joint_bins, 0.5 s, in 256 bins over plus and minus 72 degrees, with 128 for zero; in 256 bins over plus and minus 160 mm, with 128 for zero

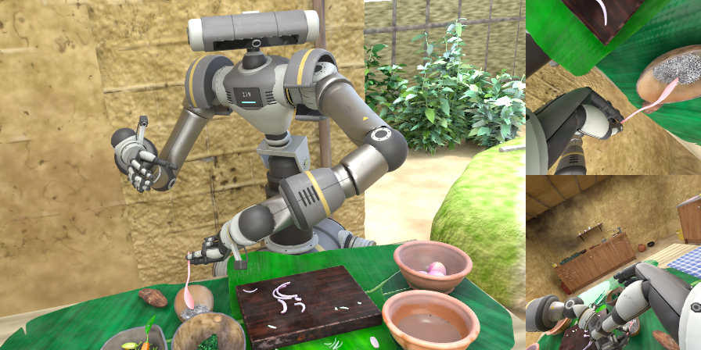R joints 45 23 -17 120 -112 60 -129, 585 -5 297, -17 92 -35, 98 20 5, 81, tips 13 -10 103, 18 89 104, 3 89 105, -11 90 102, -24 88 86. L joints 85 51 -91 96 -49 40 -23, 606 69 106, 50 -85 -17, 68 26 68, 0, tips 13 -33 104, 21 -43 106, 6 -44 105, -8 -35 49, -18 -34 44. Torso joints 180. Camera 1208 682 569, -79 -53 -31, -53 84 -8

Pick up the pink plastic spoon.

128 128 128 128 128 128 128 255 128 128 128 128 128 128 128 128 128 128 128 128 128 128 128 118 131 138 127 141 131 115 0 128 128 127 128 128 128 128 128 128 127 127 127 128 128 128 128
